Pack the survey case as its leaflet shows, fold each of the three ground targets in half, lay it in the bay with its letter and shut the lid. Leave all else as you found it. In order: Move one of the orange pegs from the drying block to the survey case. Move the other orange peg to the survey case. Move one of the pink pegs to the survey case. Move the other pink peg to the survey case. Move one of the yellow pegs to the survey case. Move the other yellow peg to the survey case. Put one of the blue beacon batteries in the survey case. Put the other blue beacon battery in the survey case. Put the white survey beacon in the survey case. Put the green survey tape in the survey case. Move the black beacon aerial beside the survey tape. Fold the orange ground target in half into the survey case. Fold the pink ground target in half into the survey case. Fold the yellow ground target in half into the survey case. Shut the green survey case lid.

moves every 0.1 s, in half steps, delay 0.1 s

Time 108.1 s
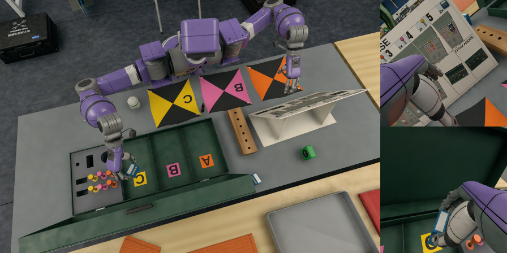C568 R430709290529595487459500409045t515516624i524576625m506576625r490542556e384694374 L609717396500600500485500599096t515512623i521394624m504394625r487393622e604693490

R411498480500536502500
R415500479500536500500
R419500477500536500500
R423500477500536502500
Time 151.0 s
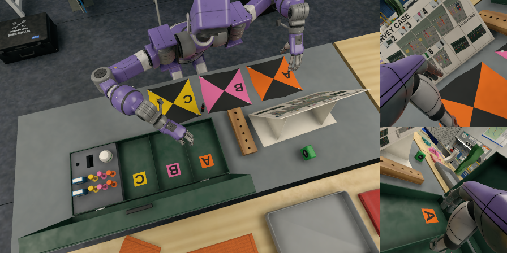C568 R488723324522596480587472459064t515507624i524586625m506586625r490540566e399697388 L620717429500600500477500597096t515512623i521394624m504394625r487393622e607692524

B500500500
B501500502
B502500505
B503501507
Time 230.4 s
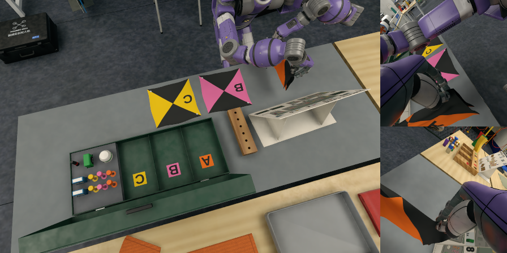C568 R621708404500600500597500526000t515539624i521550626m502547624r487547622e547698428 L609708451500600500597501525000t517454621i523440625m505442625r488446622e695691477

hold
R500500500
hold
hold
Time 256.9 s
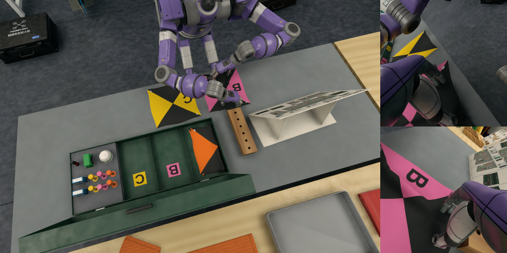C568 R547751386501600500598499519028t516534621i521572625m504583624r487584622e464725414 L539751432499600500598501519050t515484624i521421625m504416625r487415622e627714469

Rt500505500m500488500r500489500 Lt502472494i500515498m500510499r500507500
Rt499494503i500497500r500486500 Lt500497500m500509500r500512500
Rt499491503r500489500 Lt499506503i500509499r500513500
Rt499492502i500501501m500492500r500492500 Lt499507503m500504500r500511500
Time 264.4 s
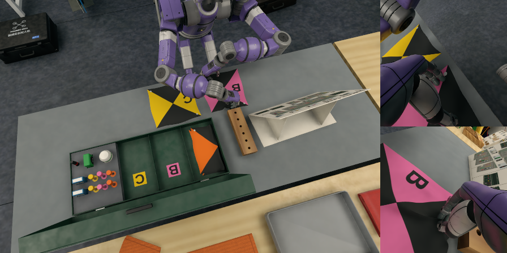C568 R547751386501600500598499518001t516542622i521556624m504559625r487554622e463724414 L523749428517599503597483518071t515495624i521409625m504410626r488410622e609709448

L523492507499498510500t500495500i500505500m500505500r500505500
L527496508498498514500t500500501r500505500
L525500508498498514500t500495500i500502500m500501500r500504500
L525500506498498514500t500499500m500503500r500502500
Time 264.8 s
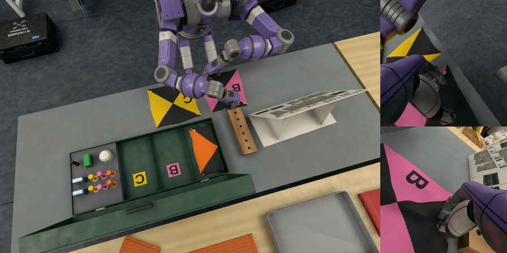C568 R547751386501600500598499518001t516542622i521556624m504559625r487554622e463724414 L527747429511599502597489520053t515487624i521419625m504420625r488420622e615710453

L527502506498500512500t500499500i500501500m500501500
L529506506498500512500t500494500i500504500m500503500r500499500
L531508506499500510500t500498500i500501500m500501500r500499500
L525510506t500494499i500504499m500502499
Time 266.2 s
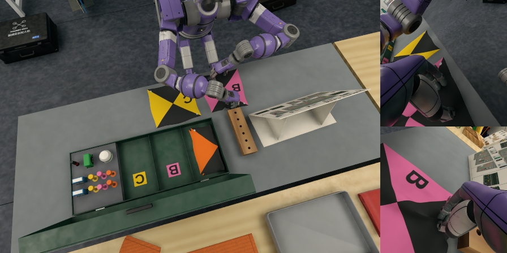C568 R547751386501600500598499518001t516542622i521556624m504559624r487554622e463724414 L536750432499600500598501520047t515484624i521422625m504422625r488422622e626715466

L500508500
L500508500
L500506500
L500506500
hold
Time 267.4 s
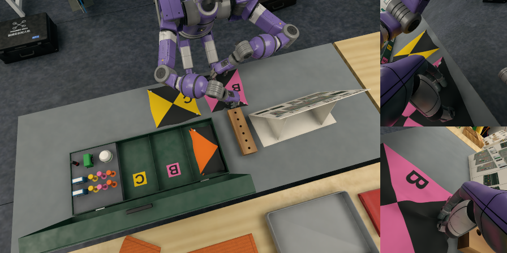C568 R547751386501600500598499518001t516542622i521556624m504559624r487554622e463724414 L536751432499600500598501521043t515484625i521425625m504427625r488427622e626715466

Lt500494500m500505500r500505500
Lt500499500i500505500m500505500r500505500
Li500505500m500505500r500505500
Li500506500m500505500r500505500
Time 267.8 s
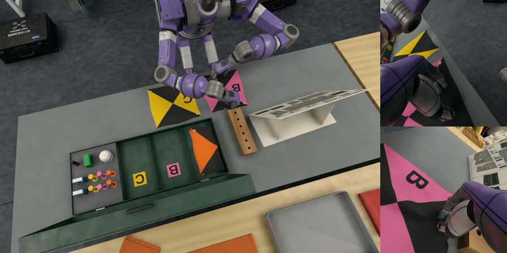C568 R547751386501600500598499518001t516542622i521556624m504559624r487554622e463724414 L536751432499600500598501521039t515484625i521427626m504433625r488434622e626715466

Li500506500m500505500r500505500
Li500504500m500505500r500505500
Li500502499m500505500r500505500
Lm500505500r500505500
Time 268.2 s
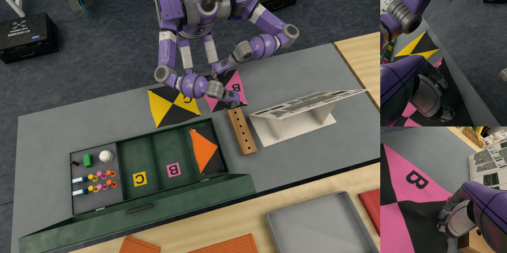C568 R547751386501600500598499518001t516542622i521556624m504559624r487554622e463724414 L536751431499600500598501521036t515484625i521429626m504439625r488439622e626715466

Lm500505500r500505500
Lm500506500r500505500
Li499500500m500506500r500505500
Lt500492499i500502500m500502499r500497500
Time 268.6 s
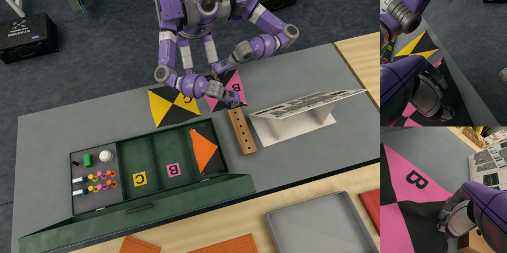C568 R547751386501600500598499518001t516542622i521556624m504559624r487554622e463724414 L536751432499600500598501520032t515484625i521430625m504444626r488446622e626715466

Lt501487498i500504499m500503498
Lt501487498i500506499m500503498r500497500
Lm500504499
L502504500t500494499i500505499r500501500
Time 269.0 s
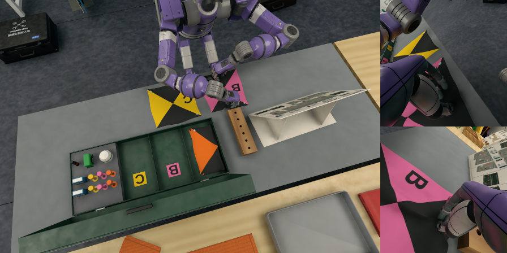C568 R547751386501600500598499518001t516542622i521556624m504559624r487554622e463724414 L536751432499600500598501520018t516472623i521432625m504447625r488444622e626715466

Li500506500m500502500r500502500
Lt500497500i500506499m500502500
Lt500497500i500506499m500503500r500502500
Lt500497500i500506499r500502500
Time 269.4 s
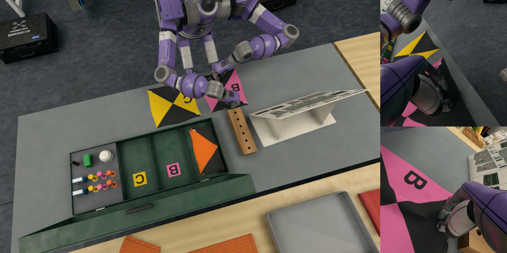C568 R547751386501600500598499518001t516542622i521556624m504559624r487554622e463724414 L536751431499600500598501521011t516468623i521435625m504449625r488445622e626715466

Lt500497499i500506499m500503499r500503500
hold
Lt500497500i499506499m500502500r500502500
hold
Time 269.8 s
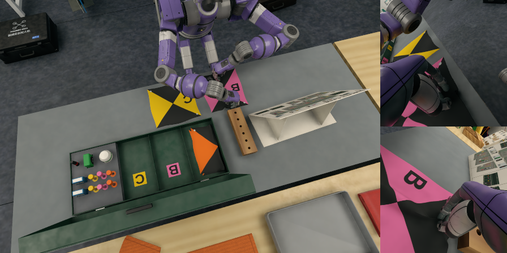C568 R547751386501600500598499518001t516542622i521556624m504559624r487554622e463724414 L536751432499600500598501521004t515465623i521438625m504453624r487449622e626715466

Lt500496500i499506499m500502500r500501500
Lt501494498i500507498m501503499r500502500
Li500507498m501503499r500503500
Lt501495499i500505499
L500502502
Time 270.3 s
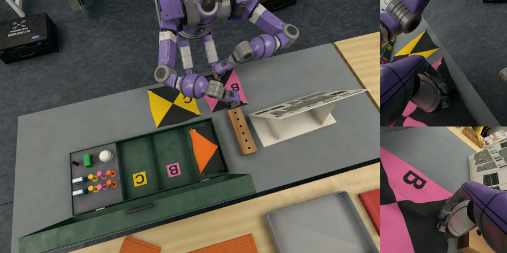C568 R547751386501600500598499518001t516542622i521556624m504558624r487554622e463724414 L536751431499600500598501521000t515461622i521444624m505455624r487451622e626715466

hold
Lt501496499r500501500
hold
Li500503499
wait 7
L500502502
hold
hold
L498500502t501492498i500505499m500503499
L498498500t502482492i499510496m500506497
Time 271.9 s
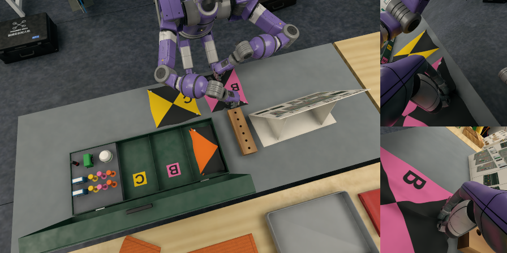C568 R547751386501600500598499518001t516542622i521556624m504558624r487554622e463724414 L536751432499600500598501521000t515461622i521445624m505455624r487453622e626715467

L498496500t503473487i499515493m500508495
L500494500i499515493
L500492500
L500492500i499516493
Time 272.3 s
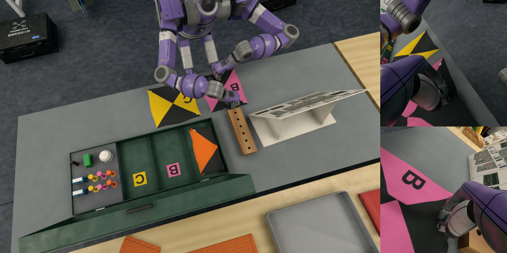C568 R547751386501600500598499518001t516542622i521556624m504558624r487554622e463724414 L536750432499600500598501520000t516457622i521445624m506457624r487453622e625715466

L500492500t503476487m499507496
L500494500
L500494500
Lt504475487i500517492
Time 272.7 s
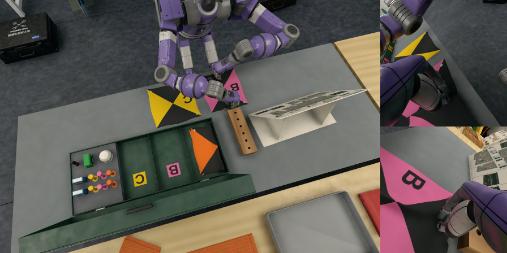C568 R547751386501600500598499518001t516542622i521556624m504558624r487554622e463724414 L536748432499600500598501520000t515457621i520445624m505457624r487453622e626714466

hold
hold
Lt502481490i495513494
hold
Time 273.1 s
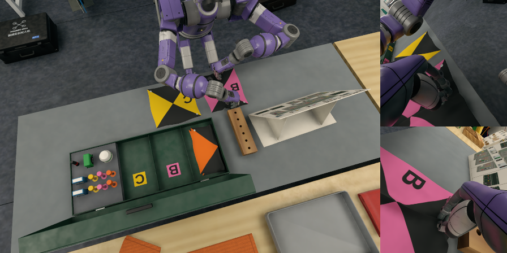C568 R547751386501600500598499518001t516542622i521556624m504558624r487554622e463724414 L536748432499600500598501520000t517451619i525449623m505458623r487453622e626714466

Li496515493m500504496r500498500
Li501518492m500502497r500496500
Lt503484492i503518492m500500499
Lt502489495i503510496m500503495r500499499
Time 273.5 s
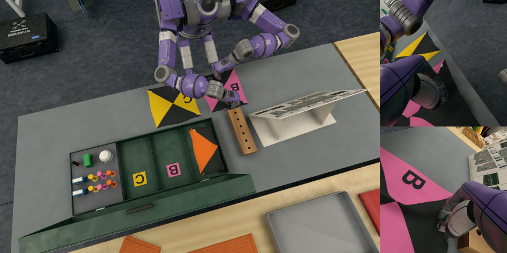C568 R547751386501600500598499518001t516542622i521556624m504558624r487554622e463724414 L536748432499600500598501520000t516451619i519444625m505457622r487450622e626714466

Lt500511505i501488503m501508483r502508491
Lt498532508i496466503m501507466r503517472
Lt497551506i496457500m501501463r502512455
Lt497549500i496471498m501494472r501502459
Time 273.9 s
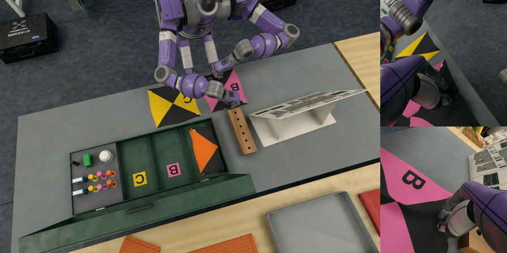C568 R547751386501600500598499518001t516542622i521556624m504558624r487554622e463724414 L536748432499600500598501520026t515480628i518414628m506463589r490466591e626714466

Lt500531496i497480495
Lt501515496m500498496
Lm500498497r500498497
Lt500497500i500505501r499498497
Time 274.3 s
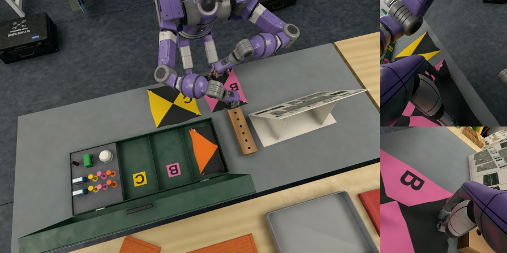C568 R547751386501600500598499518001t516542622i521556624m504558624r487554622e463724414 L536748432499600500598501520070t515511623i515394624m506458576r491462568e626714466

L498500500t500490501i500511502
L498500500500498500500t500485501i500512501r500499499
L498502500t500486500i500512500
L500502502t500488500i500511500e502492500
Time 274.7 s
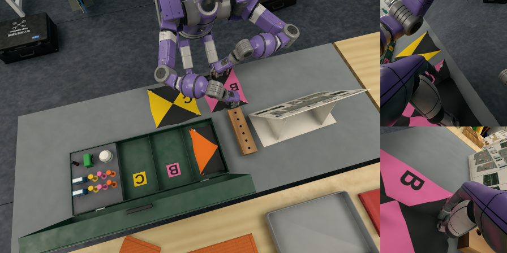C568 R547751386501600500598499518001t516542622i521556624m504558624r487554622e463724414 L536748432499600500598501521048t515496624i515409625m506456574r490460566e625714466

L499502504500498500500t500487500i500512500e502492500
Lt500493500i500512500e500496500
Lt500496500i500505500
L498500500t500498500i500504500
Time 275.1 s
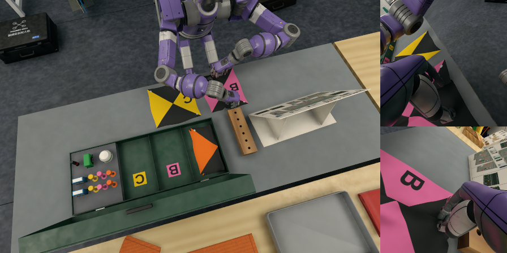C568 R547751386501600500598499518001t516542622i521556624m504558624r487554622e463724414 L535749432499600500598501522031t515485624i515423625m506456574r490460566e626713466

Lt500498500
Lt500501500i500501500
Lt501493499i501508499m500500499r500500499
Lt500499500i500501500m499500500r500500501
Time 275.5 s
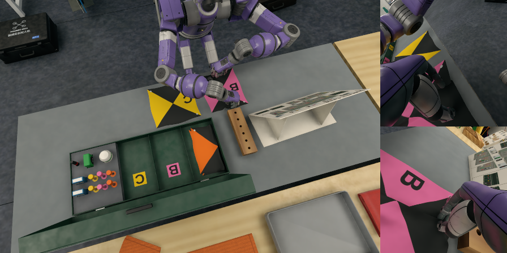C568 R547751386501600500598499518001t516542622i521556624m504558624r487554622e463724414 L535749432499600500598501522027t515483624i515426625m506456574r490460566e626713466

Lt500495499i500505499m499500500r499500500
Lt499501500i499497500m500500501r500500501
Lt500503500i500495500
hold
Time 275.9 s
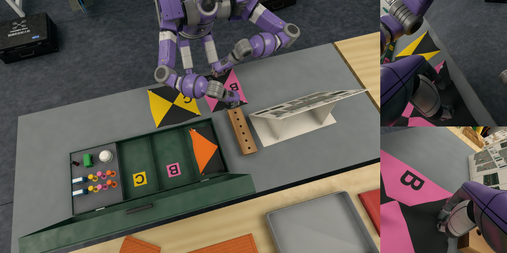C568 R547751386501600500598499518001t516542622i521556624m504558624r487554622e463724414 L535749432499600500598501522025t515481624i515426625m506457574r490460566e626713466

Li500497500
L498498500500498502500
L498498500499498506500
L498498500497500508500
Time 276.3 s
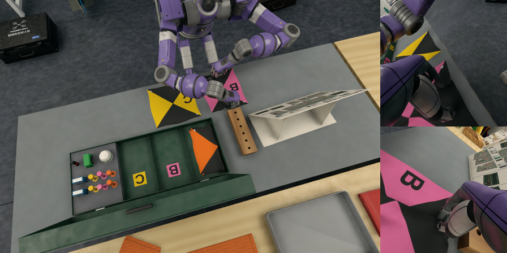C568 R547751386501600500598499518001t516542622i521556624m504558624r487554622e463724414 L535748432498600500597502523029t515484624i515423625m506456575r490460566e626713466

L498496500497500508500
L498496500499500506500
L498496500499500508500
L498496498499500508500
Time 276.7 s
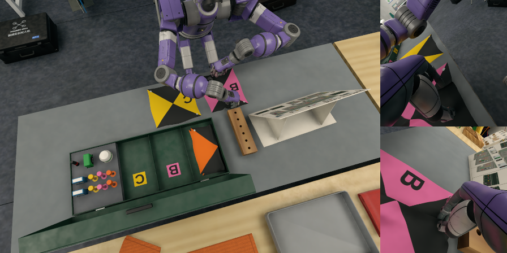C568 R547751386501600500598499518001t516542622i521556624m504558624r487554622e463724414 L534748432493600498597507523029t515484624i515423625m506456575r490460566e627714468

L498496500499500508500
L496496499499500508500
L496496499497500508500
L496498499497500508500
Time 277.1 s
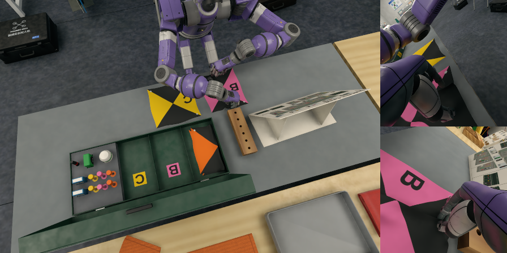C568 R547751386501600500598499518001t516542622i521556624m504558624r487554622e463724414 L533747432487599497597513523029t515484624i515423625m506456575r490460566e628715469

L494502497499500508500
L494502497499500508500
L494502497499500508500
L494502497499500508500
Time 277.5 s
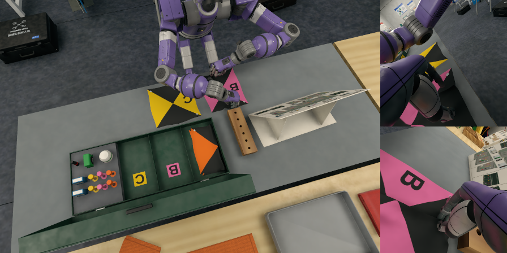C568 R547751386501600500598499518001t516542622i521556624m504558624r487554622e463724414 L532747431482598496596519522029t515484624i515423625m506456575r490460566e628717471

L494502497499500508500
L494502499497500508500
L494504499497500508500
L494508499
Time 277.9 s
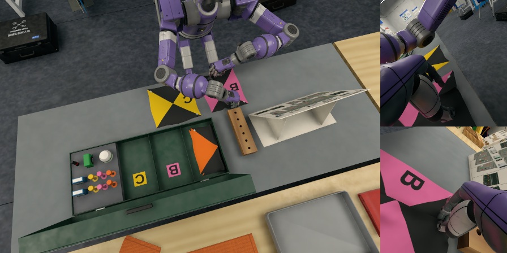C568 R547751386501600500598499518001t516542622i521556624m504558624r487554622e463724414 L531747431476597494594524522029t515484624i515423625m506456575r490460566e628719472

L498514500
L498514500
L500510500
hold
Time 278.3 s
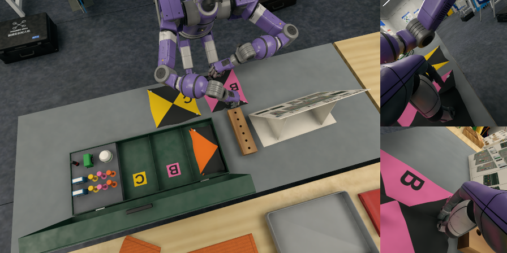C568 R547751386501600500598499518001t516542622i521556624m504558624r487554622e463724414 L530749431475597494594525522029t515483624i515423625m506456575r490460566e628721473

hold
Lt500501501
Lt499501501
hold
L502508502t499502501
L504508503
L510508501
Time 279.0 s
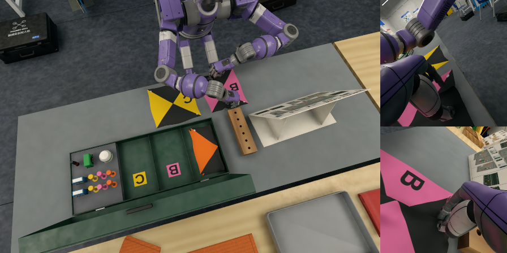C568 R547751386501600500598499518001t516542622i521556624m504558624r487554622e463724414 L531749431476597494594525522027t515481624i515423625m506456575r490460566e629720473

L514508502t500504501
L516506502
L516504504t500509500
L518504504t499511500
